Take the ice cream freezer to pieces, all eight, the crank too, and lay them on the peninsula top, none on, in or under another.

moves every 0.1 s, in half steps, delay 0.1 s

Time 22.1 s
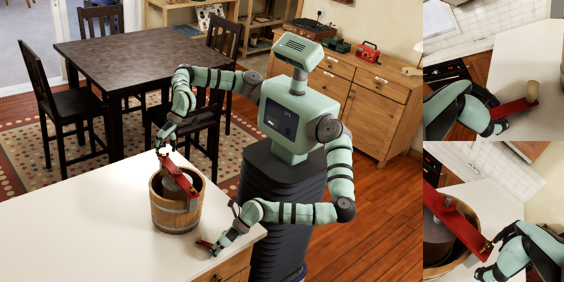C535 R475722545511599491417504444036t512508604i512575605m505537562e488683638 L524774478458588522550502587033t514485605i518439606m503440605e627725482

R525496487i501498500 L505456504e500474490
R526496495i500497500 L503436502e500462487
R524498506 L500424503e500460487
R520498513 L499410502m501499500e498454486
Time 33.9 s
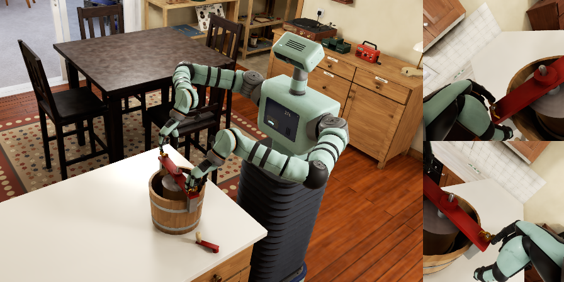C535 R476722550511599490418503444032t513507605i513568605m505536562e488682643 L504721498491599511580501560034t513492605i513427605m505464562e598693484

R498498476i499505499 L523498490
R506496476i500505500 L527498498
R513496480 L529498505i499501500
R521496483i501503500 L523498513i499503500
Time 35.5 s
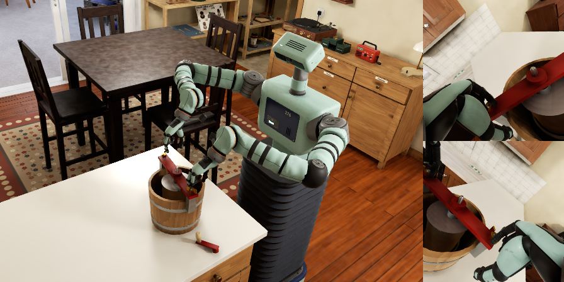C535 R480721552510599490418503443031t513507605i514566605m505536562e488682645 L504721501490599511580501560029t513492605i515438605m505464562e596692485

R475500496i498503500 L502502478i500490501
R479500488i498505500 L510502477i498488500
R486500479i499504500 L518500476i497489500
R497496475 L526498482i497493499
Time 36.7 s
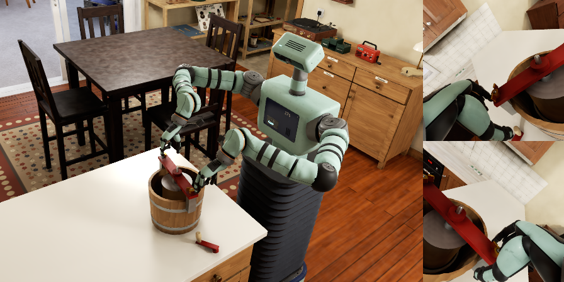C535 R479722543510599490417503444033t513507605i512571605m505536562e488682637 L512721500490599511580501560035t513493605i510426605m505464562e603692481

Li502508500
hold
hold
Li502504500
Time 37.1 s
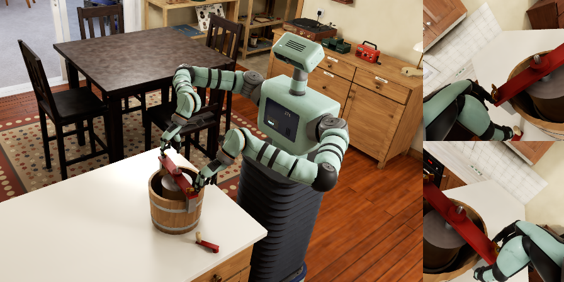C535 R479722543510599490417503444033t513507605i512571605m505536562e488682637 L512721500490599511580501560033t513492605i512431605m505464562e603692481

Li502503500
Li502502500
hold
Li501501501
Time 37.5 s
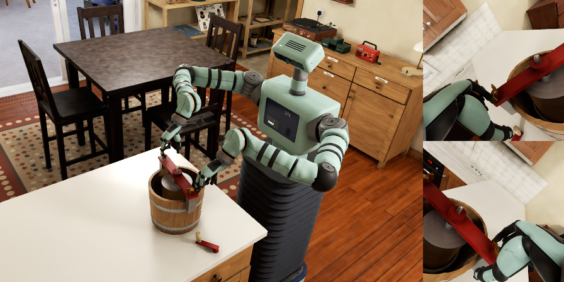C535 R479722543510599490417503444033t513507605i512571605m505536562e488682637 L512721500490599511580501560032t513492605i513431605m505464562e603692481

Li501500501
R500496503497500498500t500504500i501495500
R499496502491500493500
R494498501486500492500t500504500 Li500500499
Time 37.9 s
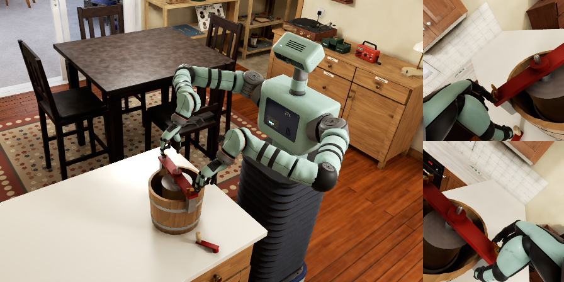C535 R479722543512599488417503444031t513509605i513568605m505536562e488682637 L512721500490599511580501560033t513492605i513430606m505464562e603692481

R493498502485500491500t500504500i500495500
R493498502486500489500t500504500i500495500 Li500499500
R494496501485500491500t500504500i500495500 Li500499500
R494498501485500491500t500504500i500495500
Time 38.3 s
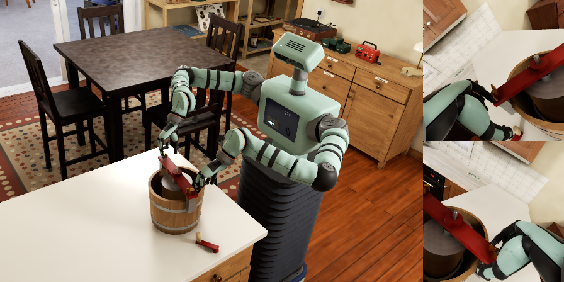C535 R477722542520595478418504443023t513514605i513562605m505536562e487686641 L512721500490599511580501560033t513492605i513430605m505464562e603692481

R494498501485500491500t500505500i500495500
R494498501485500491500i500495500
R494500501486500489500t500505500i500495500 Li501499500
R493498499486500489500t500505500i500495500
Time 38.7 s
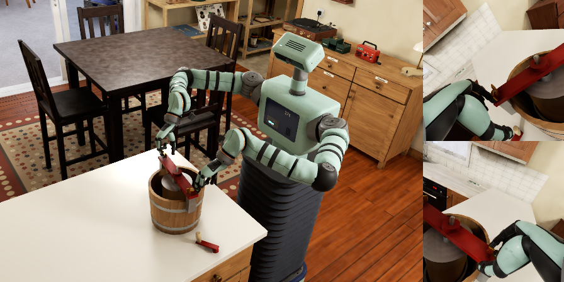C535 R476722542528590466418504443015t513519605i513556606m505536562e487690646 L512721500490599511580501560033t513492605i513430605m505464562e603692481

R494498501486500492500t499506500i500495500
R494500501486500492500t499506500i500494500 Li500499500
R494500501485500491500t499505500i500494500
R496498502488500493500t500506500i501494500
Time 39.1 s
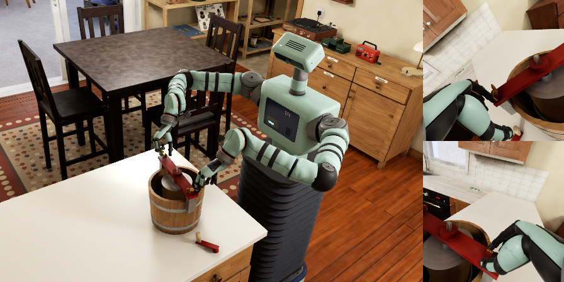C535 R474722541533584458418503442006t513525605i513551606m505536562e487693648 L512721500490599511580501560034t513492605i513429605m505464562e603692481

Rt500506500i501494500
Rt500506499i501494499
Rt500506499
Rt500502499
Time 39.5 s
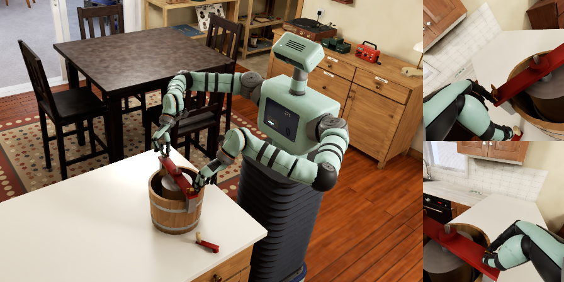C535 R474722541535582454418503442000t513530605i514545606m505536562e487695649 L512721500490599511580501560034t513492605i513429605m505464562e603692481

Rt501505498i501494498
Rt501509497i501490497m500500498
Rt501512496i502488495m500500497
hold
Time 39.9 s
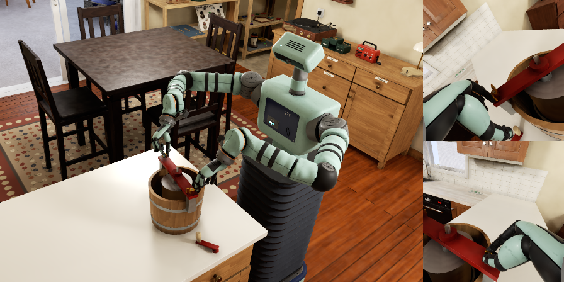C535 R474722541535582454418503442000t513531604i514543606m505536561e487695649 L512721500490599511580501560034t513492605i513429605m505464562e603692481

Rm500500497
Ri502490496m500500497
R503488500 L497496508
R503476500m500500497 L492496517
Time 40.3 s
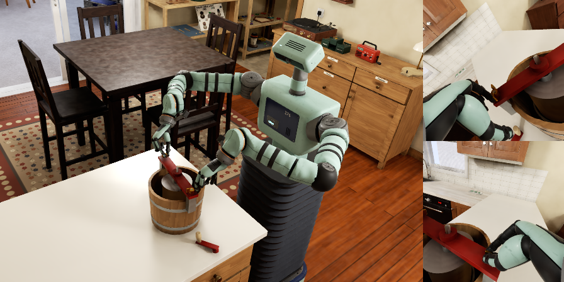C535 R474722541535582454418503442000t512532604i515543605m505536557e487695649 L511721500490599511580501560034t513492605i513429605m505464562e603692481

R503464502 L486496522i501500501
R504456508 L482496519
R511464531t502511497m500501498 L479498514
R521478564 L475498509i502498500
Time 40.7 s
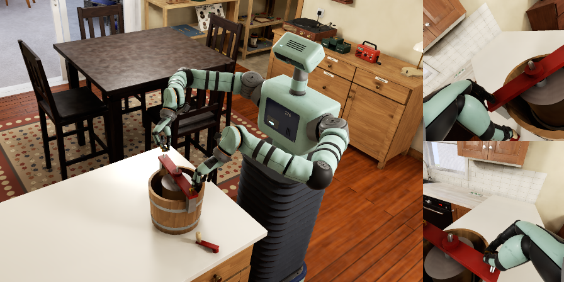C535 R475714542535582454418503442000t512532604i515543605m505536555e487692649 L508721503490599511580501560032t513492605i512431606m505464562e599691483

R526500584 L476498502i502495500
R527528589 L478500493
R526554584 L485500483i501494499
R523572571 L493498477
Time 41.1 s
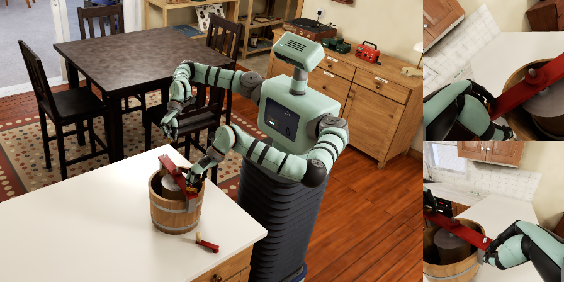C535 R481719562534582454418502443000t512532604i515543606m505537553e491690670 L503721502491599511580501560033t513492605i514430606m505464562e595692485

R522584553t504510496i501488495m500501499 L501498476i500495499
R520592536e514530534 L510498477i499496500
R518596526501500498500e510536520 L519498479i499498500
R513600523 L524498486
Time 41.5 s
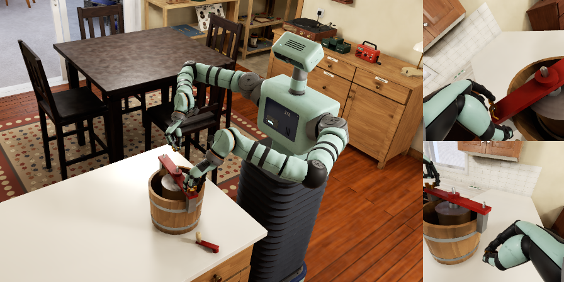C535 R484737571535582454418503443000t513532604i516543606m505538553e494695679 L503721498491599511580501560035t513492605i515426605m505464562e596692485

R511600516 L526498492i498500500
R509600507 L526496500i498502500
R508592503 L525496507i498504500
R506578502 L522498514i498505500
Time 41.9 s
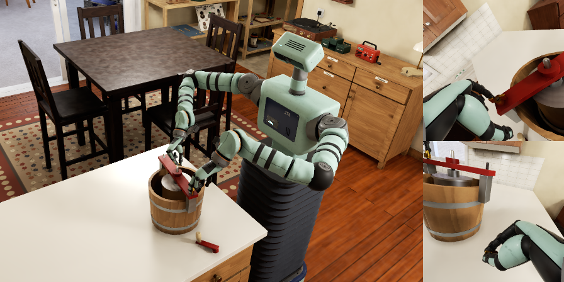C535 R485763574536582454418503442000t513532604i516543605m505538553e496711680 L508721497490599511580501560037t513492605i513423605m505464562e601692482

R503558500 L517496521i499507500
R503538500 L512496524i500509500
R502524501 L502496527i501510500
R502520504 L494496528i502510501
